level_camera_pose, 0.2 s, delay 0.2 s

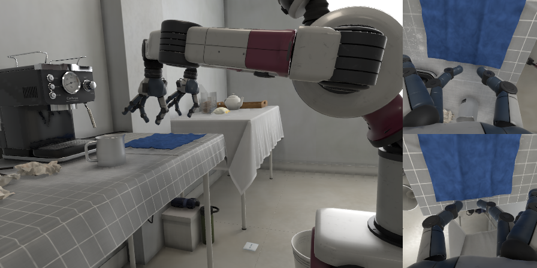R -77 96 1229, -21 98 -4, -91 -18 38, 26, tips 0 -23 145, 23 102 129, 0 21 146, -23 100 131. L -179 94 999, -13 98 15, 90 18 -39, 26, tips 0 23 145, 23 -103 129, 0 -21 147, -23 -103 129. Camera 948, -1 16 99, 100 5 0
R481524557479598496409482538026t500500500i500500500m500500500r500500500 L455524500487598515590518461026t500500500i500500500m500500500r500500500

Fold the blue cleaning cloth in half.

R490523552495600496408497539026t500499500m500501500r500503497 L464522496499600506592503461026m500499500
